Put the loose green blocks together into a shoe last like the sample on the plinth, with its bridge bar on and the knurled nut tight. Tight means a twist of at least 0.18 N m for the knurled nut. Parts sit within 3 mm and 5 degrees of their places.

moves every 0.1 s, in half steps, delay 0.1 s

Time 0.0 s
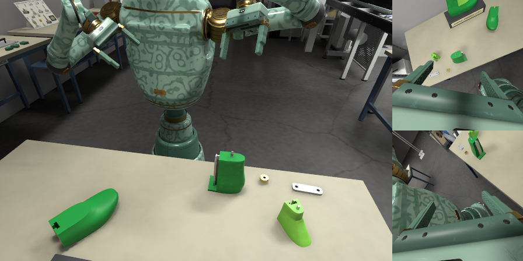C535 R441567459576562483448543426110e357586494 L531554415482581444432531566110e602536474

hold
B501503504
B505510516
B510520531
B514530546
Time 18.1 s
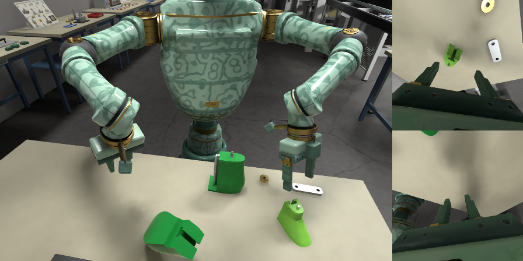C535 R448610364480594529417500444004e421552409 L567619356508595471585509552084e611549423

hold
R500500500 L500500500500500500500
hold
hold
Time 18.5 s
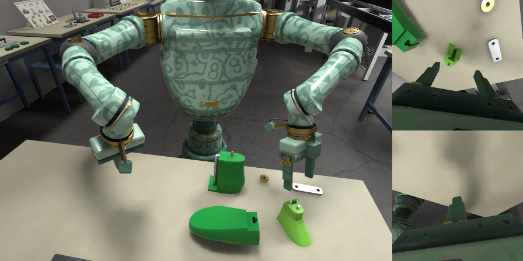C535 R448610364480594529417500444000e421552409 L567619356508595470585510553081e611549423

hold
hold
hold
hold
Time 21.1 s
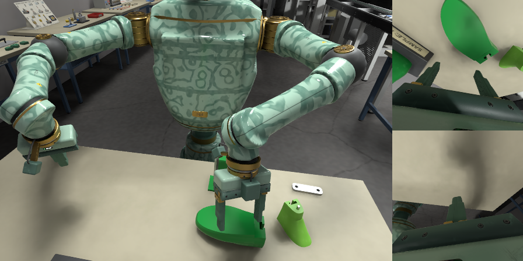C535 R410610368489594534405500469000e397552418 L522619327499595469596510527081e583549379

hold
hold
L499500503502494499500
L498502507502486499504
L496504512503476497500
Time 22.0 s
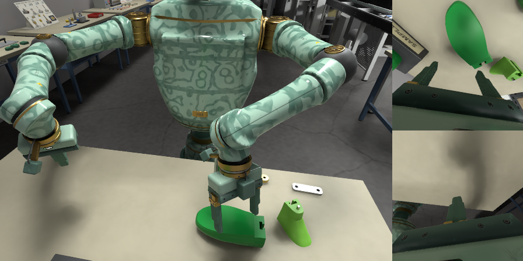C535 R410610368489594534405500469000e397552418 L521621330512596475583504555097e573549378

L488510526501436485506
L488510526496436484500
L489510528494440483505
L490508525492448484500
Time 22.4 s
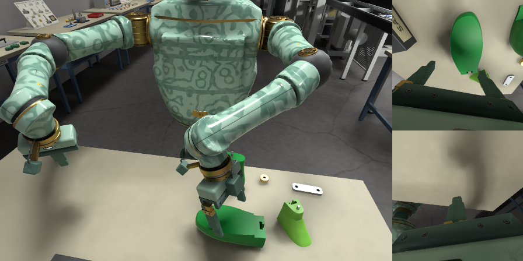C535 R410610368489594534405500469000e397552418 L519624335531594486549497587108e559551378

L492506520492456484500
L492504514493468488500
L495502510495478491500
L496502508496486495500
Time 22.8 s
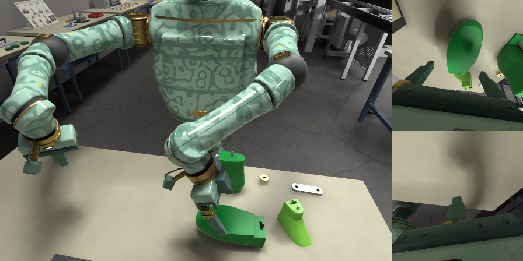C535 R410610368489594534405500469000e397552418 L517625338543590492524497597108e551552379

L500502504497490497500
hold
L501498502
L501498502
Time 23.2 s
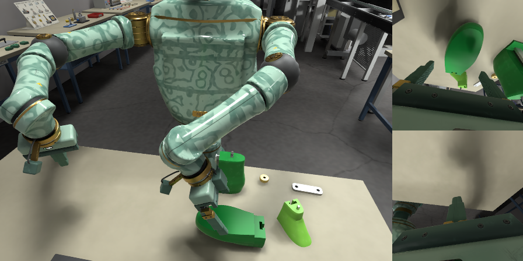C535 R410610368489594534405500469000e397552418 L517626339546588494516499599108e548553380

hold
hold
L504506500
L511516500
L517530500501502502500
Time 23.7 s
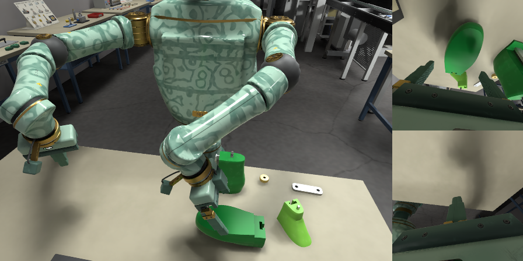C535 R410610368489594534405500469000e397552418 L518627339546588494516498599108e549554380

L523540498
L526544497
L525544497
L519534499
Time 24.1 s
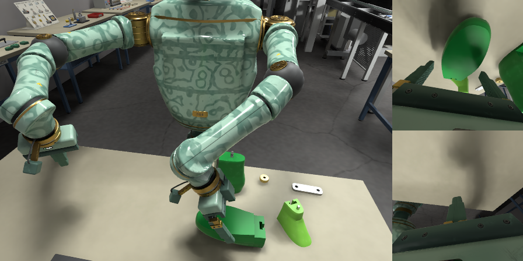C535 R410610368489594534405500469000e397552418 L522636339545589494517498599108e552559380

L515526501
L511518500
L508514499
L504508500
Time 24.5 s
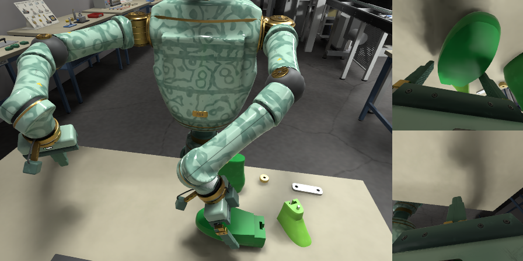C535 R410610368489594534405500469000e397552418 L525640339545589494517498599108e553562380

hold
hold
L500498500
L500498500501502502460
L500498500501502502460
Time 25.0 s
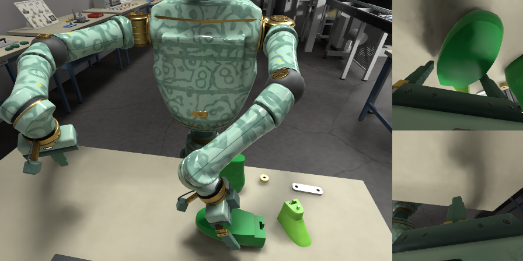C535 R410610368489594534405500469000e397552418 L525641339545589494517498598096e554562380

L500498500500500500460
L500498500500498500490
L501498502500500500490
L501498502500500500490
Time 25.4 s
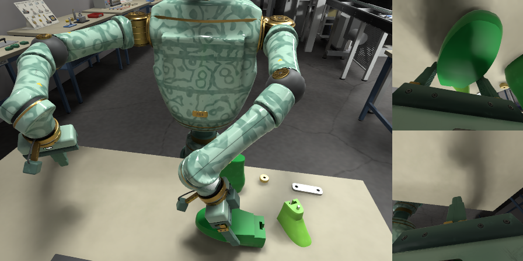C535 R410610368489594534405500469000e397552418 L525641338545589494517498599085e554562380

hold
hold
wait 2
R507502502497498492510 L500486500
R515504501493494486515 L500472500
